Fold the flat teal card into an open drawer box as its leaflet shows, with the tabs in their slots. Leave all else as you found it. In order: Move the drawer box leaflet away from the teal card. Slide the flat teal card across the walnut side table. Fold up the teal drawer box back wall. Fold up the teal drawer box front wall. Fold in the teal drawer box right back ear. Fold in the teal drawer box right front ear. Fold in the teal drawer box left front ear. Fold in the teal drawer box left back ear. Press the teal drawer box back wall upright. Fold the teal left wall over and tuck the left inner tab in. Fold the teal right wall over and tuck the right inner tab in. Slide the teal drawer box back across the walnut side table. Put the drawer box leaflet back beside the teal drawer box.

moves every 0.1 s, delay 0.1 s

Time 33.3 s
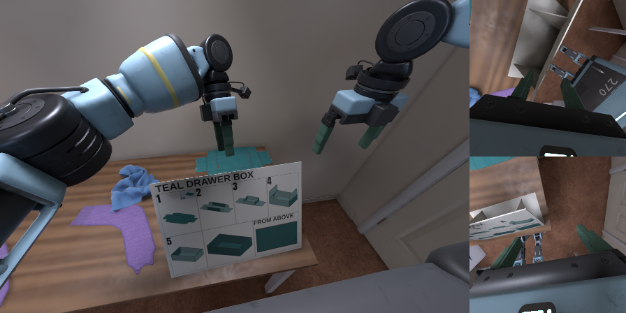C543 R562560321501600501599499517110e616492267 L494570326512589456535455418050e440532290

L508508496497515495500e518501500
L505504497498509497500e510500499
L502502499
hold
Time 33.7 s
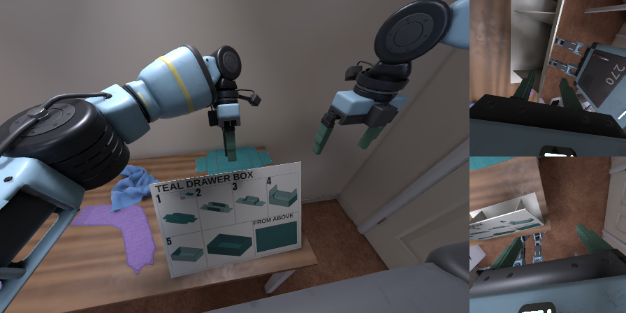C543 R562560321501600501599499517110e616492267 L496573325509587451518450415050e446533290

hold
L498515492501501500500
L497528484500501500494
L497531482
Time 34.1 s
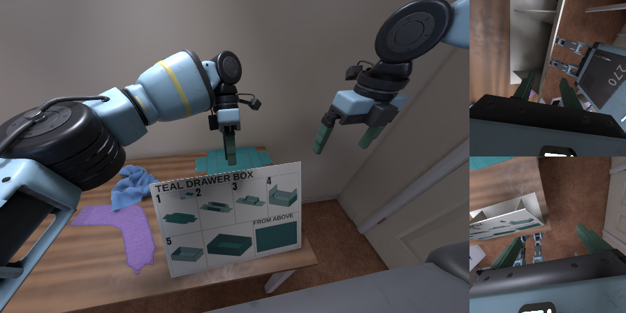C543 R562560321500600501599499517110e615492267 L496577323508587452517451415050e444535291

L500526485500500500476
L502519489
L502512493e494503500
L501506497
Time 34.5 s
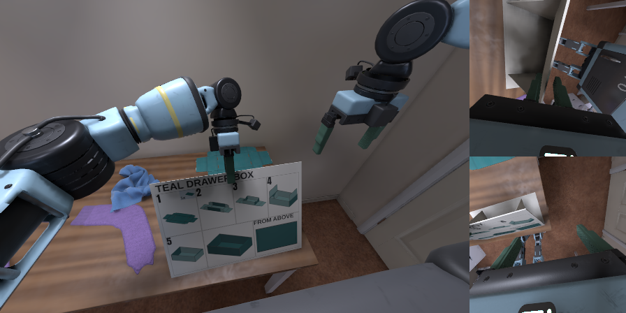C543 R562560321500600501599499517110e616492267 L496587317508587451517451415023e436541291

hold
hold
L500500499500500500476
hold
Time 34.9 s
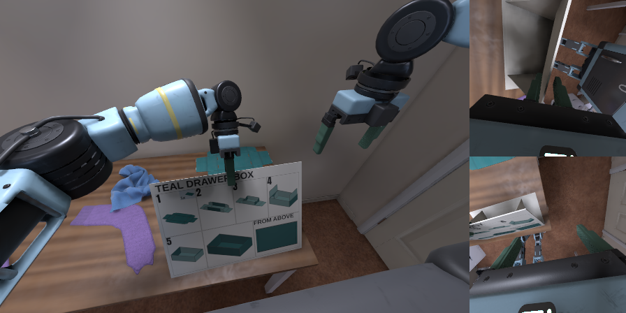C543 R562560321501600501599499517110e616492267 L496587316508587451517451415023e435541291

hold
hold
hold
L500499500
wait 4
L500493500
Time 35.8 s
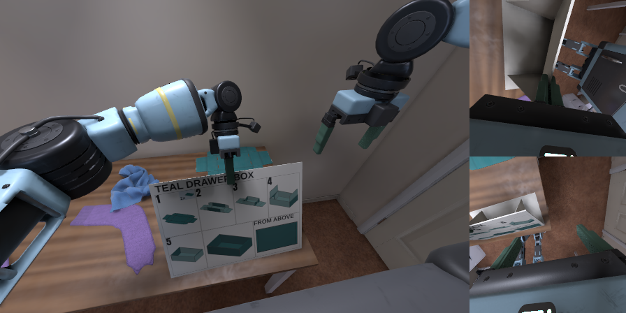C543 R562560321501600501599499517110e616492267 L496588316508587451517451415003e435541291

L498485500
L488474498
L476469496
L467478495499499500500e469485494
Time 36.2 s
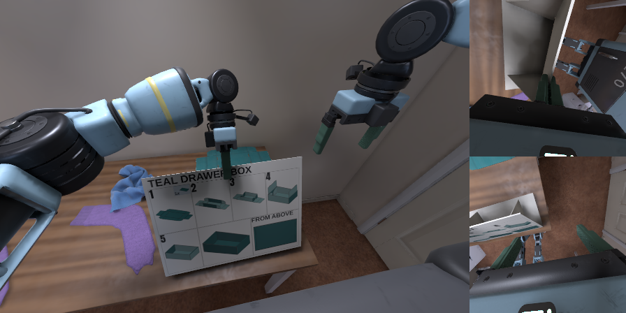C543 R562560321500600501599499517110e616492267 L493580316508587452517451415003e433538291

L464492494499498500500e465485492
L463499493e463491490
L462499493500499500500e463497489
L459499493499498500500e462500487
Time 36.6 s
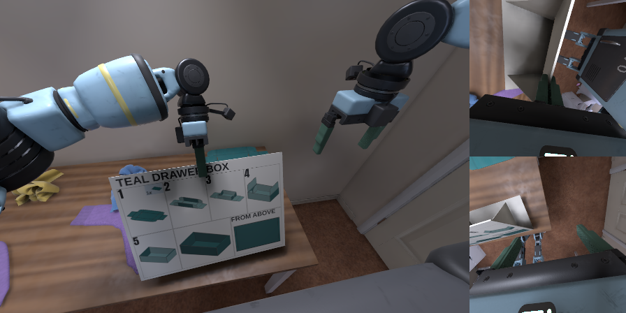C543 R562560321500600501599499517110e616493267 L477576313509587452519451415003e418533288

L456499493499498500500e462501485
L453499492499498500500e462501483
L452499492e463500480
L451500492499498500500e465495478
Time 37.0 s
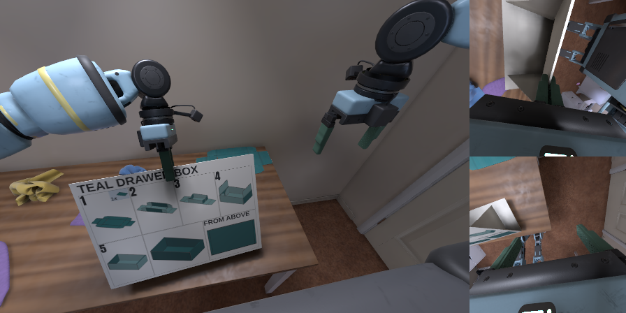C543 R562560321500600501599499517110e616492267 L458576309510587452521451416003e401533281

L450498492500498500500e466491475
L448499491500498500500e467496474
L447498491500498500500e470494473
L446500490499498500500e473492472
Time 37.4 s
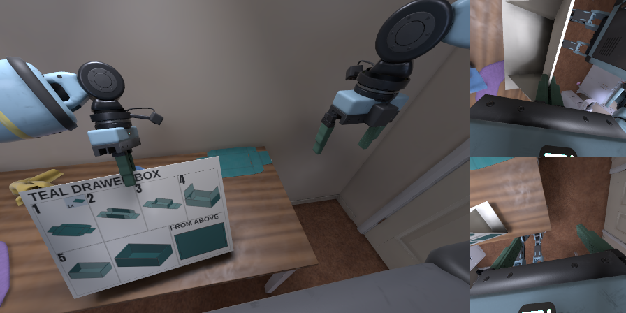C543 R562560321500600501599499517110e616493267 L436576306512587453523451416003e386531270

L446500490499498500500e475495472
L446498491500498500500e478494472
L446499491500498500500e481495474
L446498491499498500500e484492476
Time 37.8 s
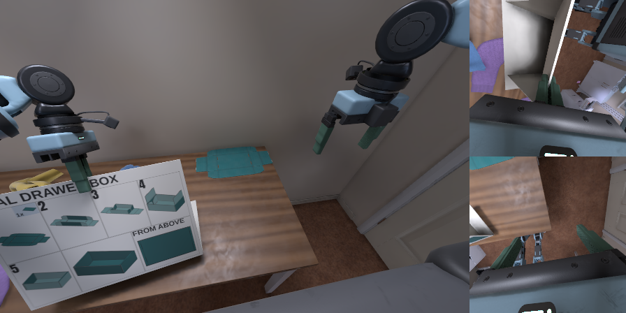C543 R562560321500600501599499517110e616493267 L412576301513587453526451417003e375528258

L447501491499498500500e487498478
L448498491500498500500e487501479
L449499491500498500500e489504482
L450499492500498500500e492502486
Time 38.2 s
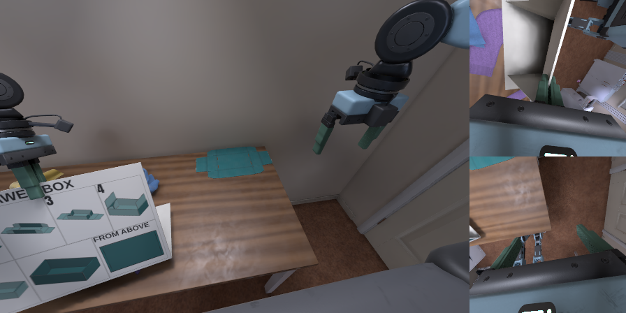C543 R562560321500600501599499517110e616493267 L389576297514587453528451418003e369527248

L452500492499498500500e495500488
L454498492499498500500e498495492
L456499492500498500500e499494495
L458499493500498501500e500496497
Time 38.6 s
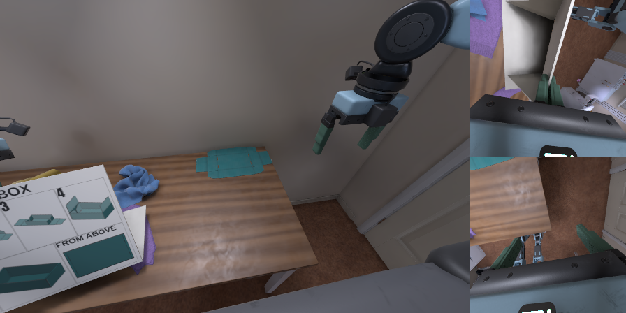C543 R562560321501600501599499517110e616492267 L368577293516587453530450419003e366527242

L460499494500498501500e502495502
L463498495e503496506
L466501495500499500500e503500507
L468511495499499500500e502509509
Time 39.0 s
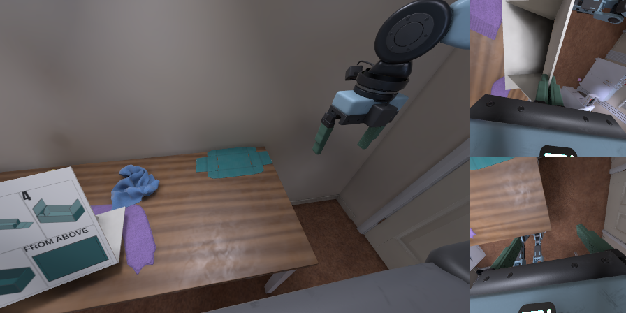C543 R562560321501600501599499517110e616492267 L351577290517587454532451419003e366525242

L472519496e501513509
L483521498499499501500e502510506
L495516500
L501510501500500500500
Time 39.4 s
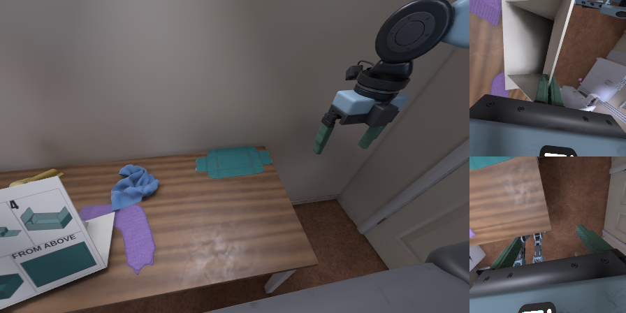C543 R562560321501600501599499517110e616492267 L341584288517587454534451420003e367529245

L501507500
L501504500
hold
hold
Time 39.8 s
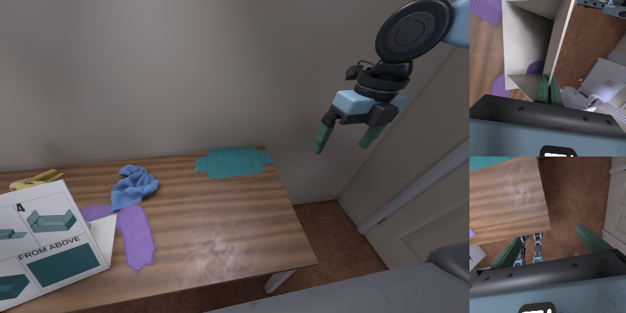C543 R562560321501600501599499517110e616492267 L341587288517587454534451419003e366531245

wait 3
R502500500
R505500501501500500500
R509499503502500501500
R514498504502500501500
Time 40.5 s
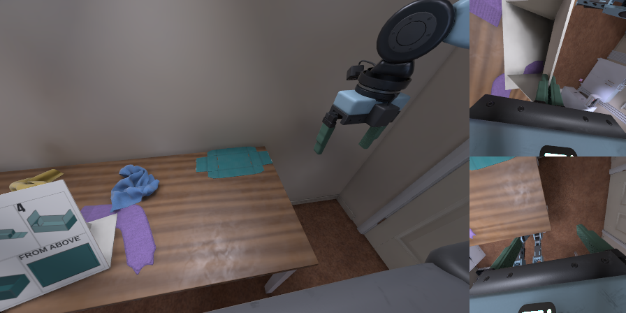C543 R563560321501600501599499517110e617493266 L341587288517587454534451419003e366531245

R520498506503500501500e512506490
R524499506504500502500e515508487
R527500506505499502500e518512486
R530502506505499502500e520516485
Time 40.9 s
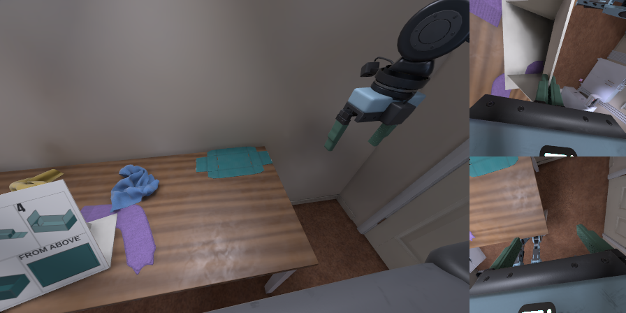C543 R571559324498600506599501517110e622496262 L341587288517587454534451419003e366531245

R533505506505499502500e521519484
R534507506505498502500e522523484
R534510506505497503500e523527484 L500499500499500500500
R533514505505497503500e522532485 L500499500
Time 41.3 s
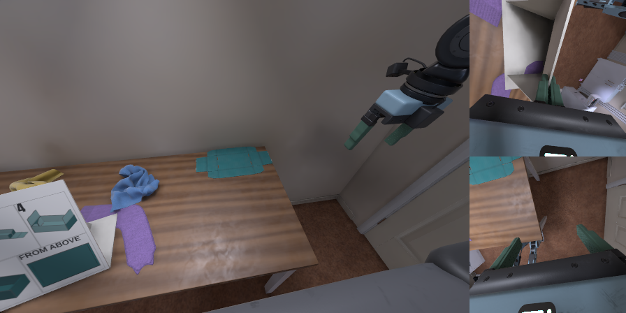C543 R585561326494599513598503520110e631504255 L341587288517587454534451419003e366531245

R530519505506496503500e521536486
R526524505506494502500
R520526506505492502500
R513531507505490503500
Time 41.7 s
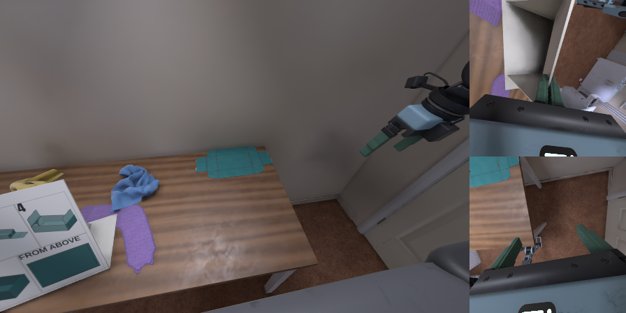C543 R598569329488597521596506527110e641521250 L341587289517587454534451420003e366531246

R505533510505489503500e509550501
R496535512505487502500e505548507
R488536513505486501500
R480536515505485501500e495548516
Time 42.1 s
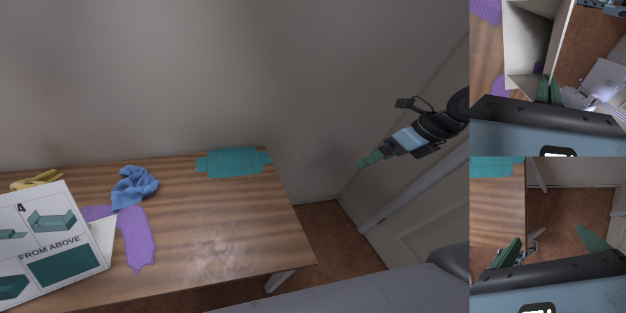C543 R600583333480595525590508544110e644541250 L341587288517587454534451420003e366531245

R471535518505484500500e490536521
R464534518505483498500e485537526
R456533518505483497500e480538531
R453527519505483495500e476531534
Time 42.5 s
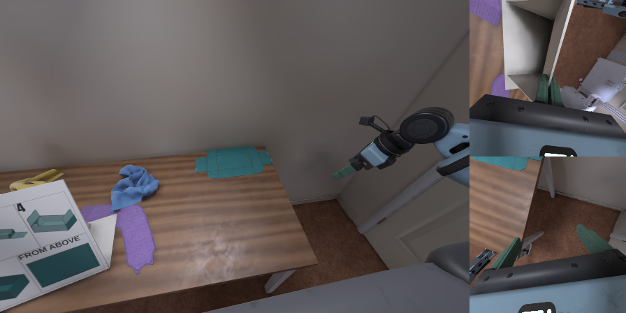C543 R588599340474593526576504564110e640562260 L341587288517587454534451420003e366531245

R449521518505483494500e472525536
R445515517506482493500e469519537
R444511516508482491500e468513537
R444504515509482490500e467508537
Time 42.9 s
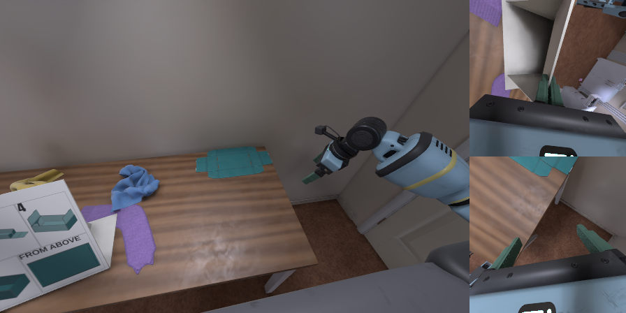C543 R566608348475593526556492582110e628574275 L341587289517587454534451420003e366531246

R446499513509482490500e466503535
R448496512510482490500e466498532
R452493510511483490500e467494529
R456491508510485490500e469492525
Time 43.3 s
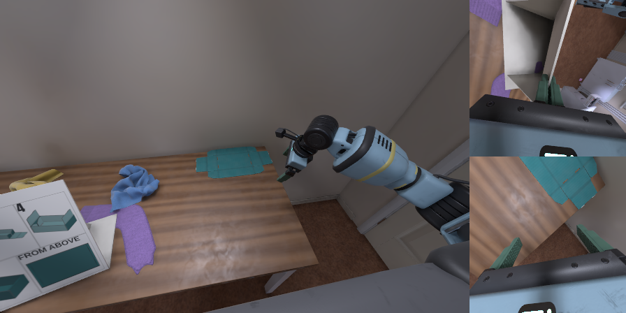C543 R543608354481593533530473592110e613575291 L341587288517587454534451420003e366531245

R460489506510486490500e470490523
R464488505510488490500e473489519
R469490504509489491500e476490516
R474489503509491493500e480489513
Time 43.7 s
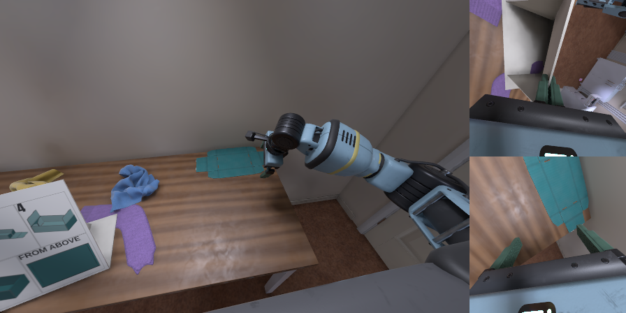C543 R525604357488589544504457590110e600571301 L341587288517587454534451420003e366531245

R479492502507492494500e484491510
R484492501506494495500e487492507
R489495501504496496500e490495505
R493497500502498498500e494497503
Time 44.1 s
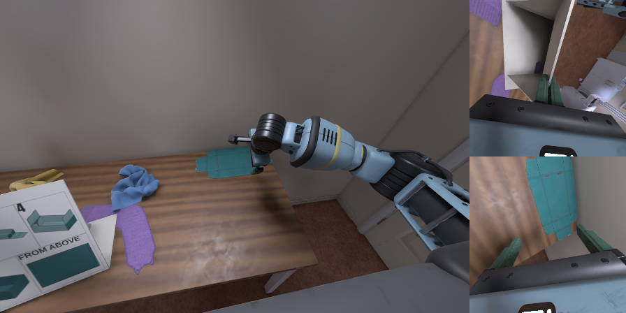C543 R515600358491585552489447584110e592567305 L341587288517587454534451420003e366531245

R497499500
hold
hold
R496513513500500500478 L500500499
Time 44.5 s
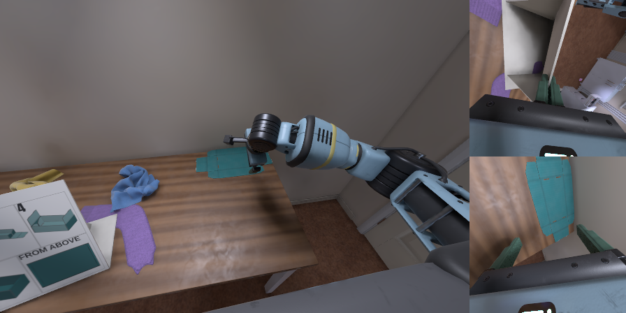C543 R513599358491584554487446583110e591566306 L341587288517587454534451420003e366531245

R491526525500500500460 L500502499500500500519
R488532530500500500466
R488531530501500500460 L500500501500500499540
R488530530501500500473 L500497502
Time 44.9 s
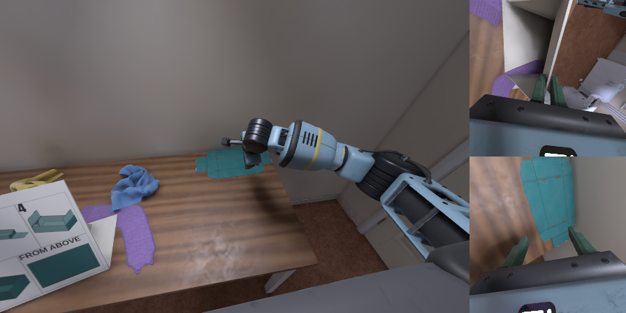C543 R510608367492584553487446583072e585569307 L341588288517587454534451420018e366531245

R489530529500500500465 L499493504500500500517
R491526525 L497485508
R492521521 L496478512499500500500
R492519519501501501478 L496475513e520492529
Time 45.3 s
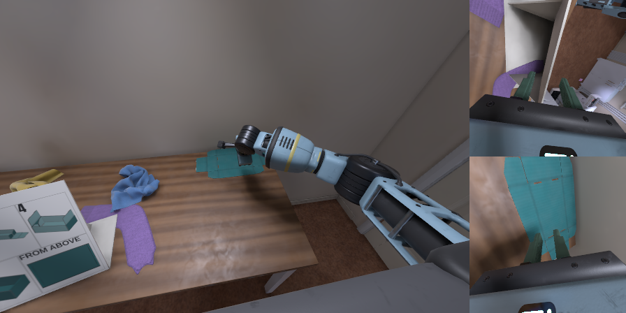C543 R505620379492584553486446583022e574573308 L340584290517587454534451419049e368531248

R491524523 L497483509e518491522
R490527526 L498491504
R493519519
R497507507
